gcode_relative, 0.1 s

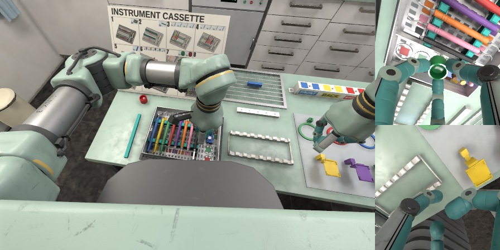R 313 -358 124, 0 0 -100, -97 -24 0, 10, tips 0 0 147, 17 10 108, -17 9 108. L 354 -42 73, 0 0 -100, 66 75 0, 24, tips 0 21 147, 17 -10 147, -17 -9 147. Base. Head 2 59. Camera 93 0 556, 51 2 -86, 3 -100 0

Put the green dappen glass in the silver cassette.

T1 G91 G1 X0.0 Y0.0 Z0.0 A0.0 B0.0 C0.0 S10.1
T2 G91 G1 X-4.1 Y-4.5 Z-5.8 A-0.2 B0.2 C0.8 S9.6
